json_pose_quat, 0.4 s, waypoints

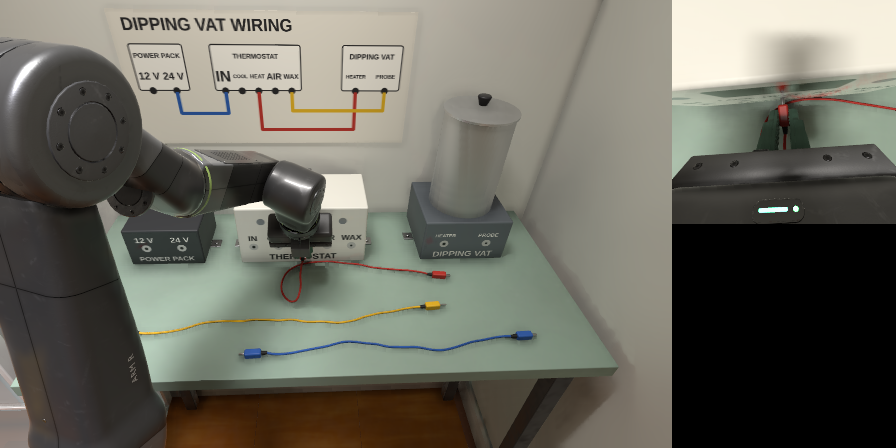R 559 55 55, 37 21 -91, 49 -87 0, 12. Camera 43 -270 593, 71 35 -61, 45 -89 2
{"arm": {"position": [0.559, 0.055, 0.055], "rotation": [0.054, -0.944, -0.250, -0.210], "gripper": 0.012}}

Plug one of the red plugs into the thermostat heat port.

{"arm": {"position": [0.562, 0.057, 0.055], "rotation": [0.055, -0.944, -0.250, -0.209], "gripper": 0.000}}
